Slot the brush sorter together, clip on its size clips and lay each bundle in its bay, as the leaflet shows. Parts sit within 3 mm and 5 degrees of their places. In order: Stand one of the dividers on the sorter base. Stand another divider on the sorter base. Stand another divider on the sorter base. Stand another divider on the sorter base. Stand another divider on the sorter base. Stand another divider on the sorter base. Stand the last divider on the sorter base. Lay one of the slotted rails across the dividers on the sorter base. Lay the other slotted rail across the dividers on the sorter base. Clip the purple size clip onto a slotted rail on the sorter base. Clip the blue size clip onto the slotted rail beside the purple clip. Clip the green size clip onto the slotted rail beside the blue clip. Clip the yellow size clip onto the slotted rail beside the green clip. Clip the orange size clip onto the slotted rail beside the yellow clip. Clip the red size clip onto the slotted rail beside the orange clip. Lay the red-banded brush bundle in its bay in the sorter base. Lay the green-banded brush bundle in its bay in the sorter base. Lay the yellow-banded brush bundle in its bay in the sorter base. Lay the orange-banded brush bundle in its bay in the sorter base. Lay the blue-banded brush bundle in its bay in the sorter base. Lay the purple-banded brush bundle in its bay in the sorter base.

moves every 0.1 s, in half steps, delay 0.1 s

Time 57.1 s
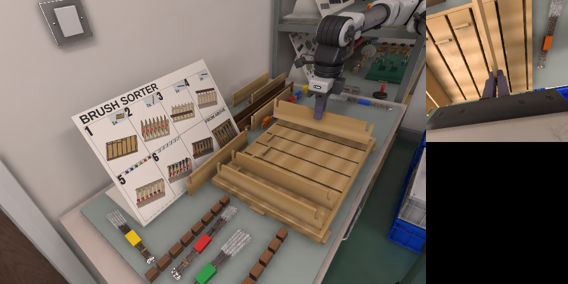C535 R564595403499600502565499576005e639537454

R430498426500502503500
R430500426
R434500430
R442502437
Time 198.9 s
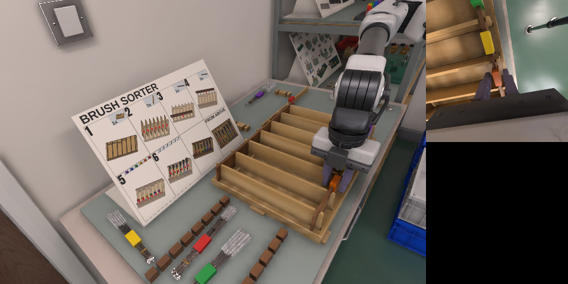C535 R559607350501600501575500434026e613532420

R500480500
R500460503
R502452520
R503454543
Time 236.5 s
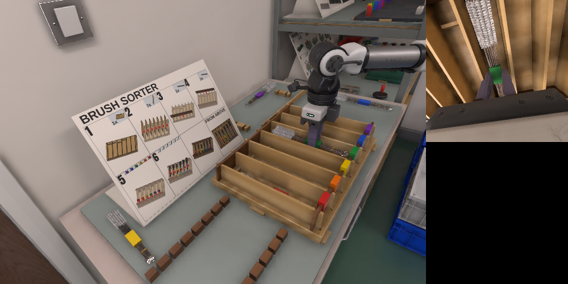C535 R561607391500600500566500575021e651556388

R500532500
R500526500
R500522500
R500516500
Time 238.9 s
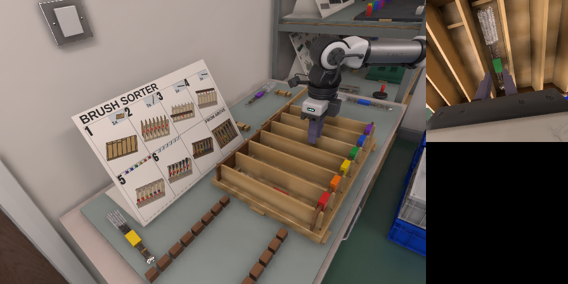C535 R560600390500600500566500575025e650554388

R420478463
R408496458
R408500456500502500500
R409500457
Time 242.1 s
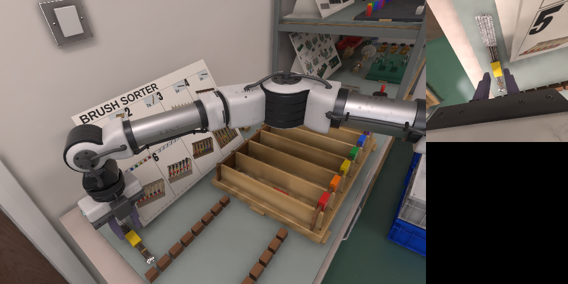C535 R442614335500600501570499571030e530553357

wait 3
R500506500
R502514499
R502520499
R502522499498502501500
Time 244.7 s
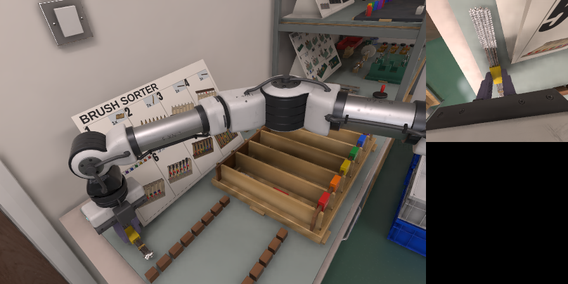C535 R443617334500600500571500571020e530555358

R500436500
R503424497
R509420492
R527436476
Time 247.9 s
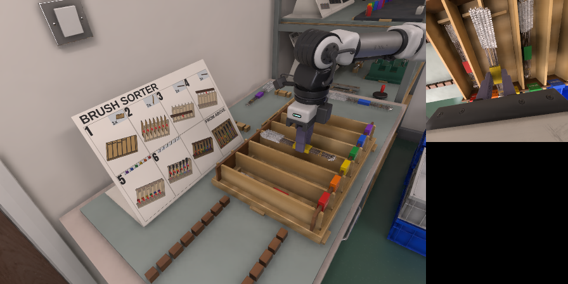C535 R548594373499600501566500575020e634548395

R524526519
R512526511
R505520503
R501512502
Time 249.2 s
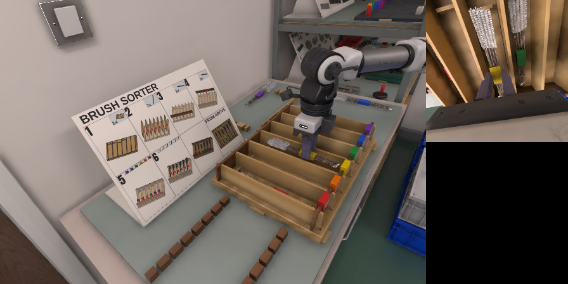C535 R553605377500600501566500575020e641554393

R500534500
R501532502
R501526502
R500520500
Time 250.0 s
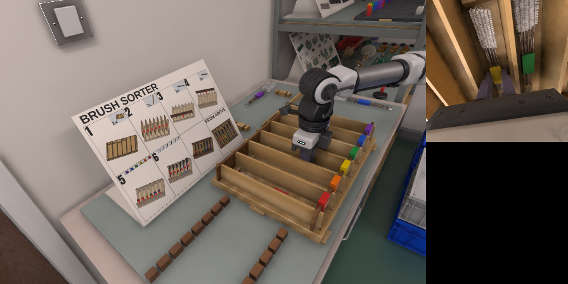C535 R553615377500600501566500575020e642560392

hold
hold
R500502500500500500515
R500502500500500500504
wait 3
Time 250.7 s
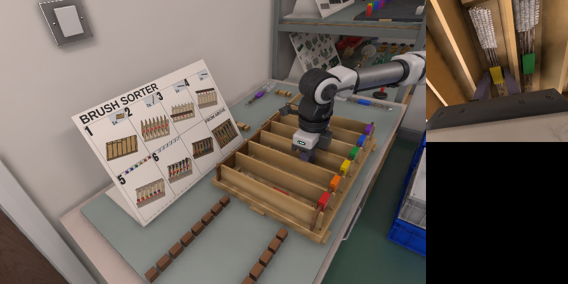C535 R553616377500600501566500575031e642560392

hold
hold
hold
R500496500
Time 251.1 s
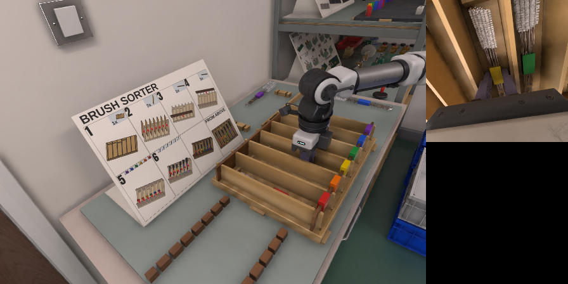C535 R553616377500600501566500575024e642560392

R500480500
R500462500
R500446500e498480501
R501436502
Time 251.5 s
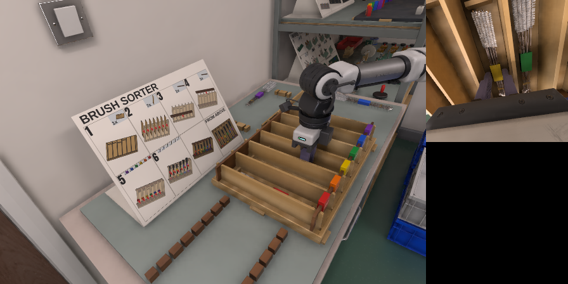C535 R553612377500600501566500575024e642557392

R505426509
R516424521
R529446546499502498500e537460481
R546476571499506498504e555462468
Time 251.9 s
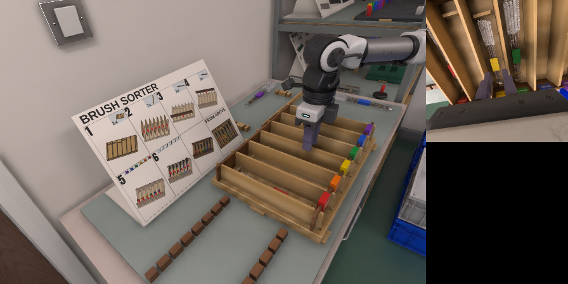C535 R555595380500600501566500575024e645548391

R552492584500508500500
R552496587500508500503
R551500586500510500500
R552502587500510500504
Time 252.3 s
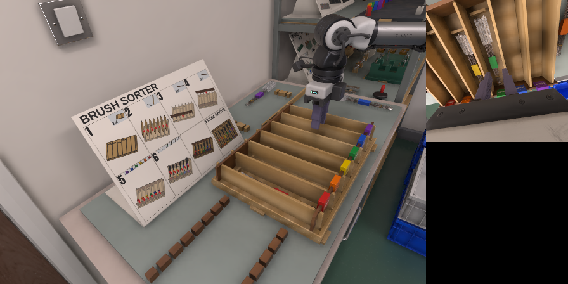C535 R564593395500600500569500572024e653547386

R552500587502510499500
R551498586502510499500
R551498586503510500500
R552500587503510500500
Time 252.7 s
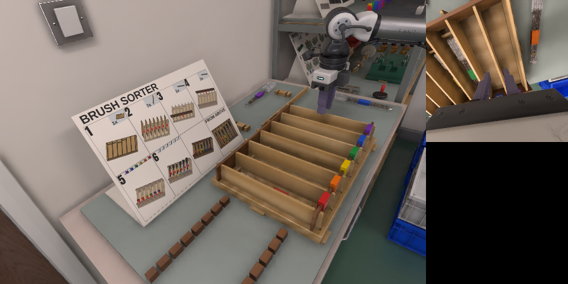C535 R575593414500600500574500567028e659548382

R552500587502508499505
R551502583500508500500
R545522572500504500497
R537546561502502499500
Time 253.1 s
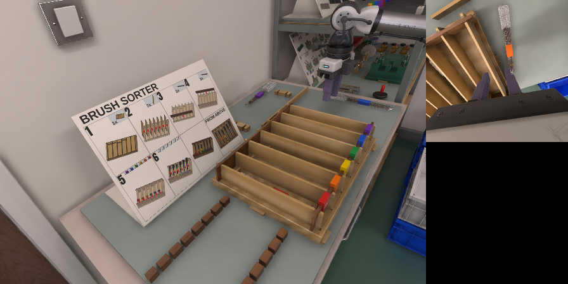C535 R588593434499600500579500561033e660550382

R520562535
R506568513503500500507
R500560503
R499550498500500500500
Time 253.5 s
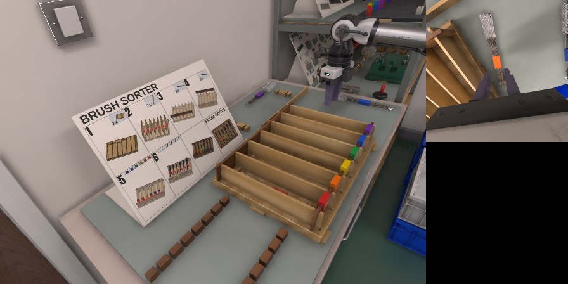C535 R592605441500600501579500561030e660554382

R499536498
R499526498
R500512500
R500504500
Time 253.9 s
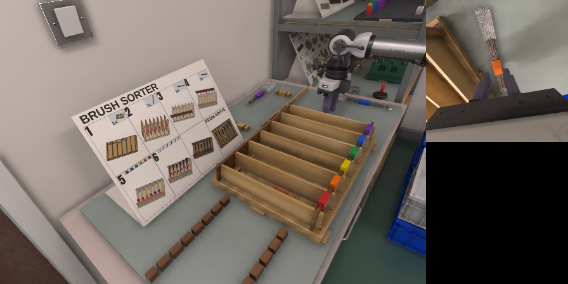C535 R591613441500600501579500561030e660559382

hold
hold
R498506501
R500514503
R498520501
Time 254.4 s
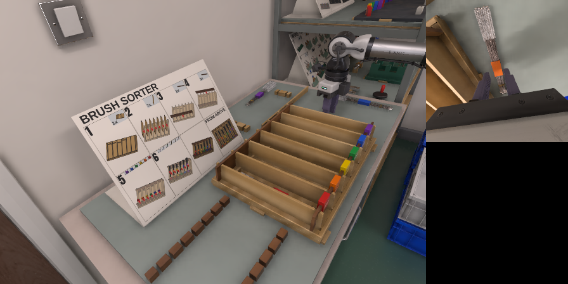C535 R591615441500600501579499561030e660559382

R498522501498500501500
R500524500
R500522500
R500518500
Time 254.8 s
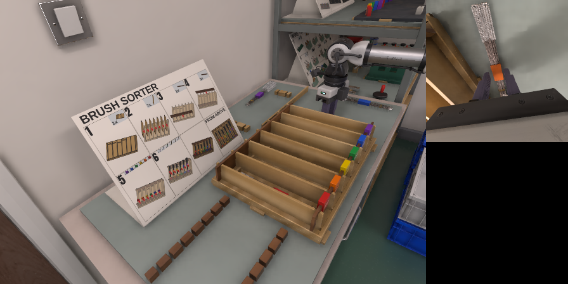C535 R591619441500600500579500561030e660561382

R500514500
hold
hold
R500500500500500500470
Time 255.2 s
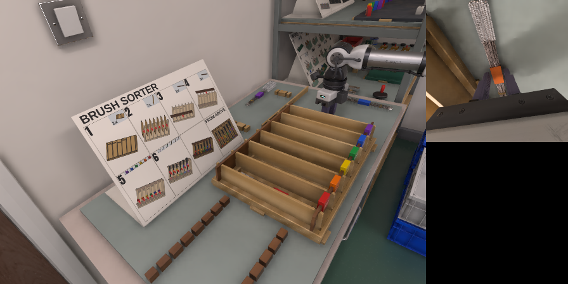C535 R591622441500600500579500561030e660563382

hold
hold
hold
hold
hold
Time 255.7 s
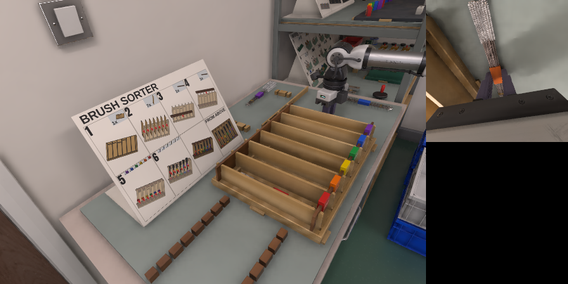C535 R591622441500600500579500561020e660563382

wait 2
R500490500
R500478500
R500464500
R500452500
R500438500
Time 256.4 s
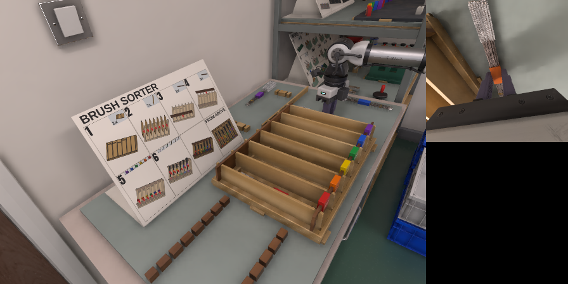C535 R591617441500600500579500561020e660560382

R500430497
R499420496
R495420488
R477438467500498500500
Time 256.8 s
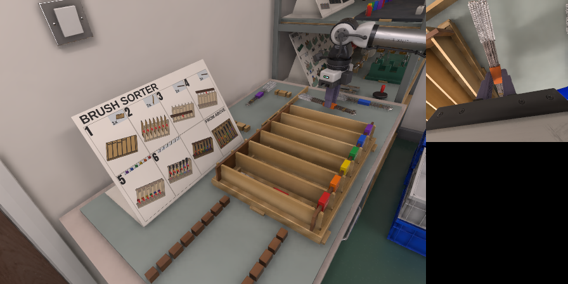C535 R591603440499600500579500561020e660553382

R458460443
R450482427499496498500
R450496424499494498500
R449502423500492500500e494508505
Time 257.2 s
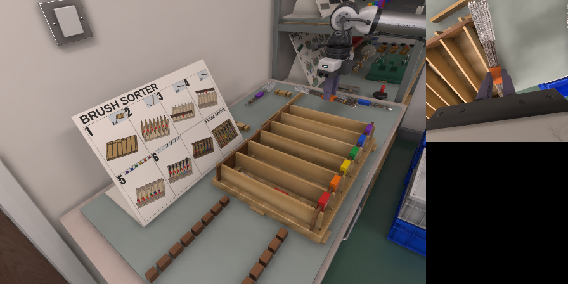C535 R584593430500600501578500563020e660547382

R449502423500490503500
R450502424498490501500
R450500424500490500500
R449500423500492500500
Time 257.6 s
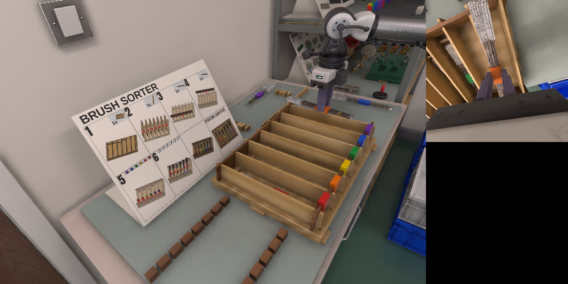C535 R572594412500600501573500568020e656548384

R446500423500492500500
R447500424500492500500
R447500424498492501500
R446500423498492501500
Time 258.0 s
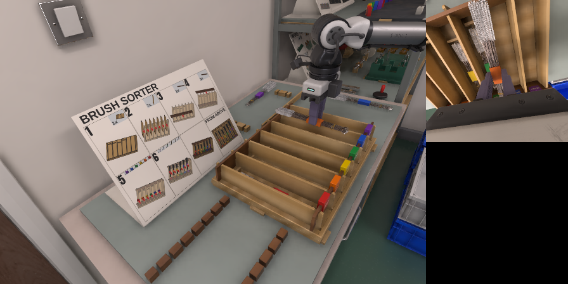C535 R562594397500600502569499572020e651546387

R447500421500494500500
R449500423500496500500
R451500426
R456502435
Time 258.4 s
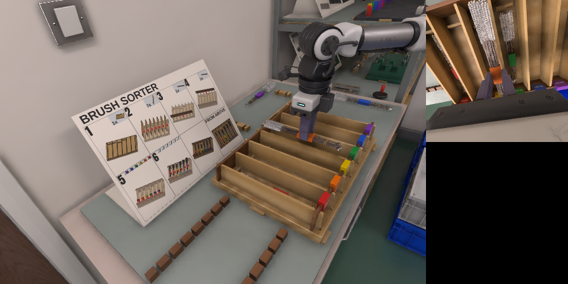C535 R551594380500600502566499575020e640544392

R461506444
R470516457
R480524467
R487524482
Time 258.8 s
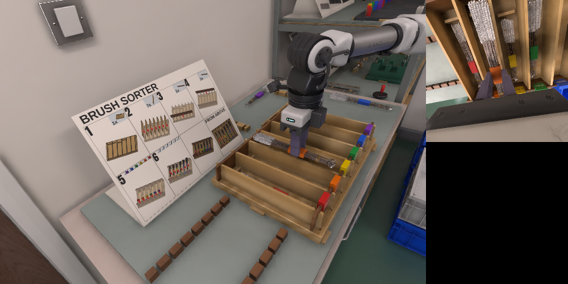C535 R542595368500600501566499575020e628542396

R495520494
R499512498
hold
hold
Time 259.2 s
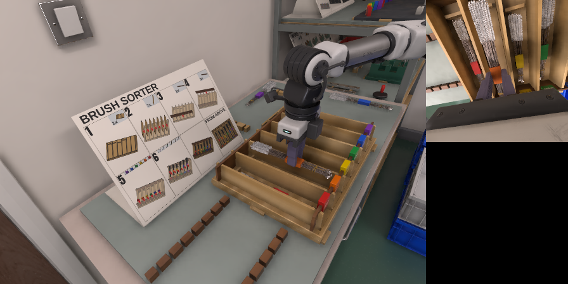C535 R541600366500600501566499575020e626544397

hold
R500508503
R500516503
R500522503
R501526502498500501500
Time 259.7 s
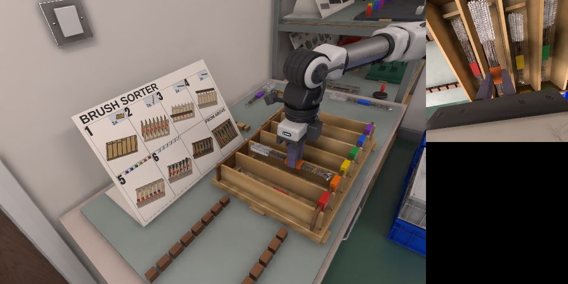C535 R541601366500600501566499575020e626545397

R500532500
R500534500
R500534500
R500532500500500500500
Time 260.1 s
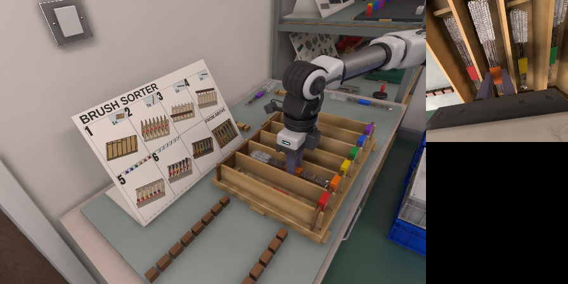C535 R541608366500600500566500575020e626548397

R500526500
R498520501
R498516501
R500512500
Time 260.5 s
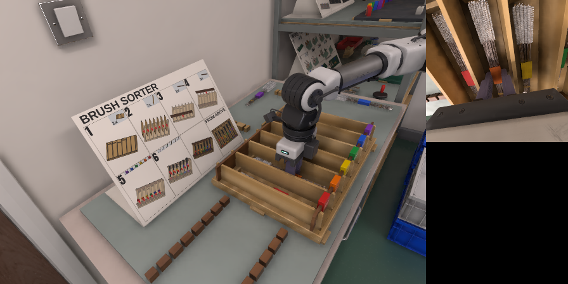C535 R541614366500600500566500575020e626551397

hold
hold
hold
R500502500500500500514
R500502500500500500504
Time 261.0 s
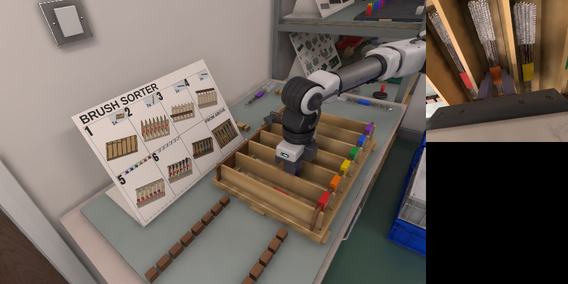C535 R541615366500600500566500575020e626552397

hold
hold
hold
hold
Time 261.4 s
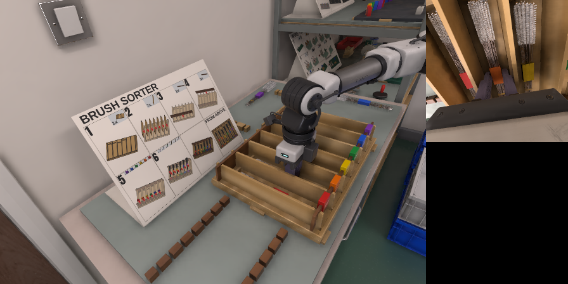C535 R541615366500600500566500575024e626552397

hold
hold
R500478500
R500454500
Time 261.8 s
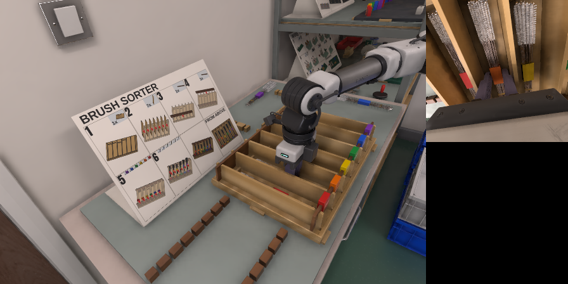C535 R541614366500600500566500575024e626551397

R500436500
R503426503500502500500
R516424518500512500500
R534432536499524498500
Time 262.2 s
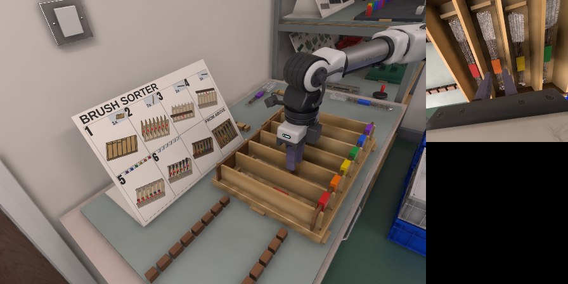C535 R541601367499600500567500574024e627546397

R549460553499534498500
R555486560500538500500
R557500559500538500500
R554500556500538500500
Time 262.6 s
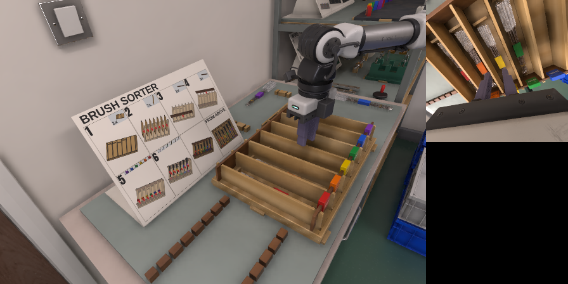C535 R552593378499600500583500555024e639542392

R550500552500538500500
R548500549500538500500
R545500546500538500500
R544498544502538499504
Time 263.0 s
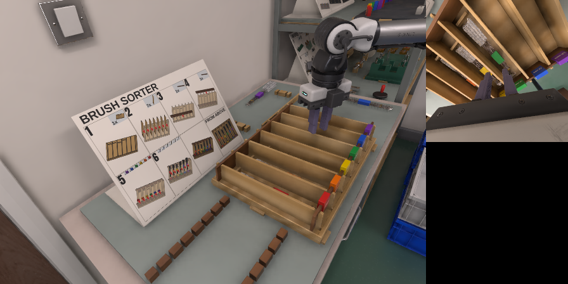C535 R563593390499600500596501526024e654542385

R541498544502538499500
R541500544500538500500
R541500544500538500500
R540498540500538500506
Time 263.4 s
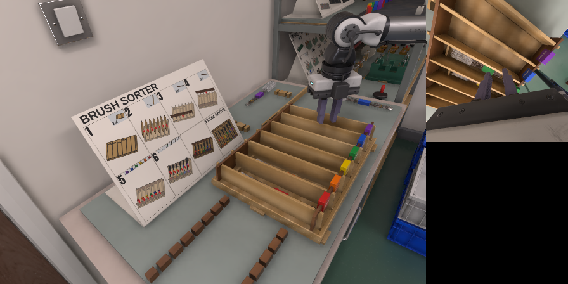C535 R571593398499600500600501502028e659542381

R539498538500538500500
R537500539500538500497
R538500541502538499500
R538500541502540499500
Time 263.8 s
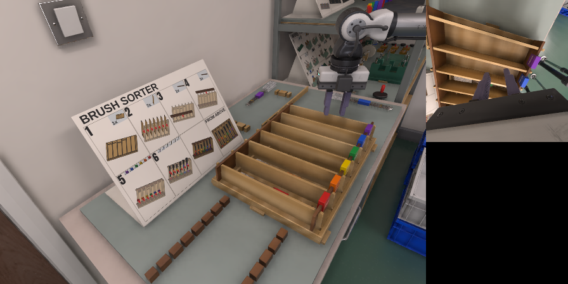C535 R579593407499600500596501474030e664541377

R536500538500538500500
R536500538501538502500
R536500538501538502500
R536498538500538500500
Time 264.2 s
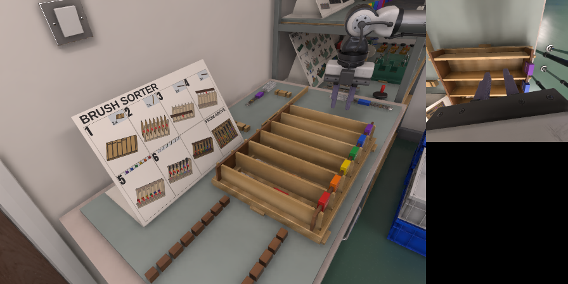C535 R588593416499600501583501444027e668541373

R536500538500538500500
R536500538500538500503
R537500539500538500500
R537500539500538500500
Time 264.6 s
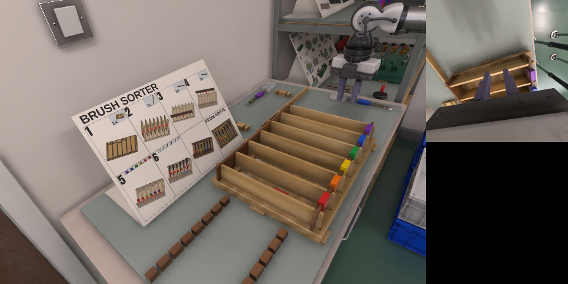C535 R596593424499600501564501423027e670540371

R537500539502538499500
R537500539502538499500
R537500539500538500500
R537500539500538500500
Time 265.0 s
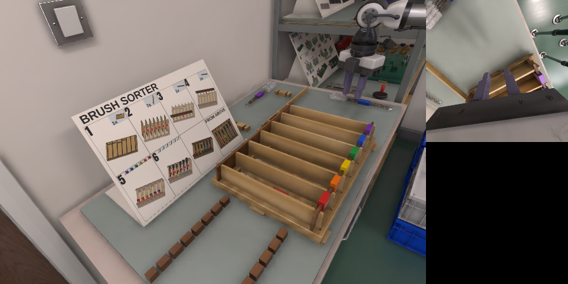C535 R603593432500600501543501410030e670539371

R540500540500538500500
R540500540500538500505
R538500541502538499500
R538500541502538499500
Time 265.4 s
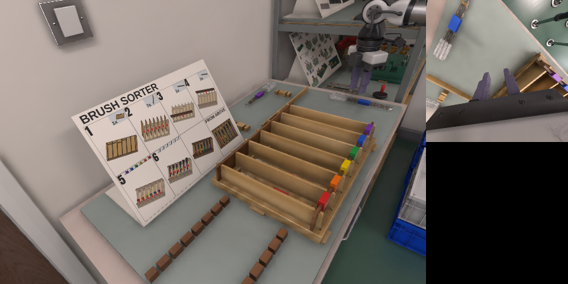C535 R612593440500600501516501401030e670539371

R541500544501538502500
R544498544501538502497
R544498544500538500500
R544500547502538499500
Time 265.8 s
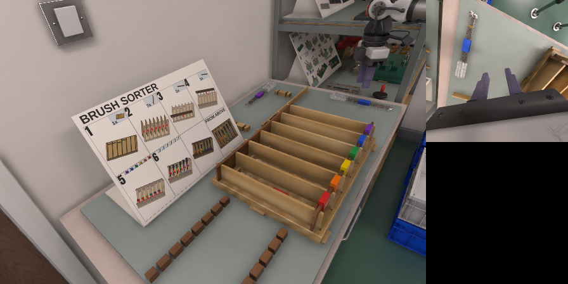C535 R622593451499600501484501401033e668539373

R546502550502538499500
R549502553500538500500
R550512554500538500500
R550526552502538499500
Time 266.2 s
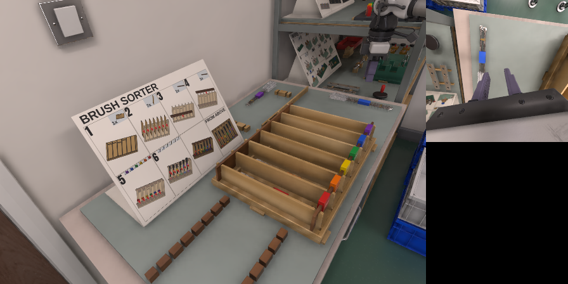C535 R631593460500600501460501408032e665539376

R538550541502536499500
R525570526500532500500
R512572514500522500500
R504562505502512499500
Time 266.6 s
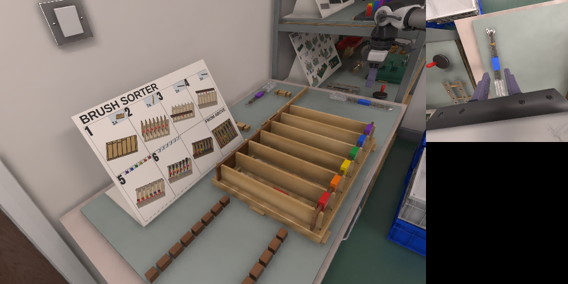C535 R638605468500600500438500421032e661545380

R498546501503506500500
R500534500
R500518500
hold
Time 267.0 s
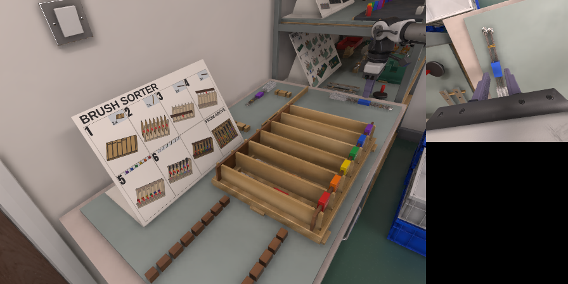C535 R638614468500600501435501424032e662550380

hold
R500506500
R500514503497500500500
R498520504497502500500
R497524503
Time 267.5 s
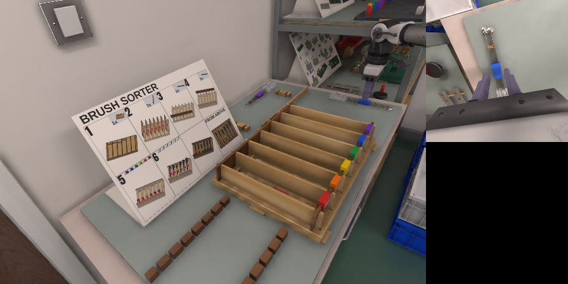C535 R638615468500600501435501424032e661551381

R500524500
R502524499
R500520500
R500514500
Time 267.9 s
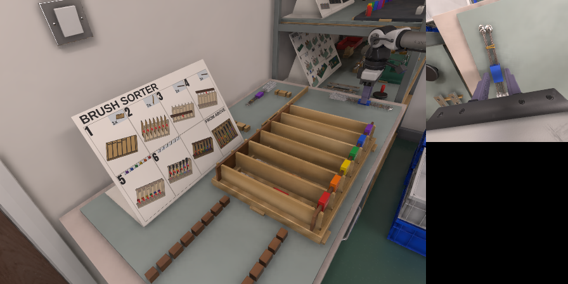C535 R638620469500600500434500424032e661554381

R500506500
hold
R500500500500500500468
hold
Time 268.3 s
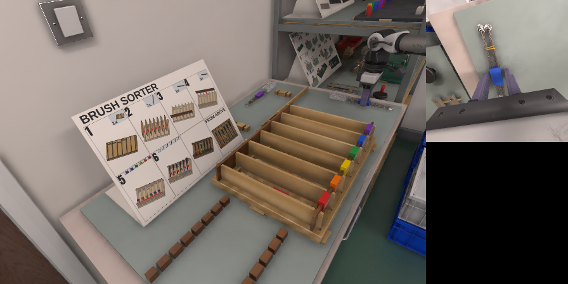C535 R638622469500600500434500424032e661555382

hold
hold
hold
hold
hold
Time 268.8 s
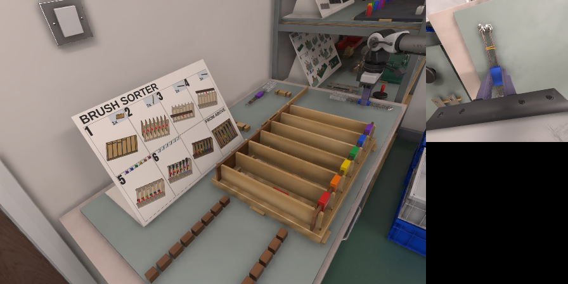C535 R638622469500600500434500424020e661555382

hold
R500490500
R500478500
R501466502
R501458502
R500446500
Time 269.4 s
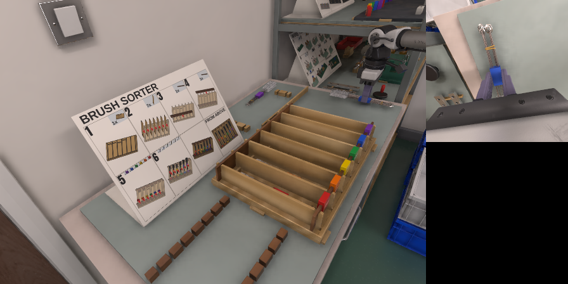C535 R638618469500600500434500424020e661553381

R499434498
R500424497
R498422494
R479432479
